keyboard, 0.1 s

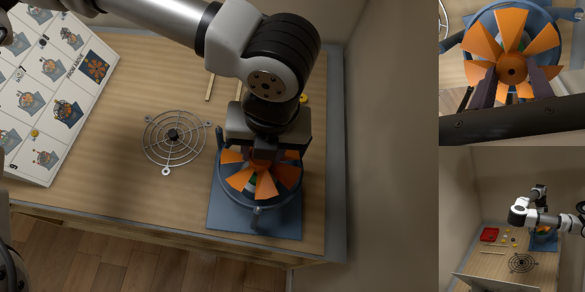R 45 426 192, 0 100 0, 99 0 -13, 41. Base. Camera 605, -6 90 44, 100 6 0

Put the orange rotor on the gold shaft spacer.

> f10 x10
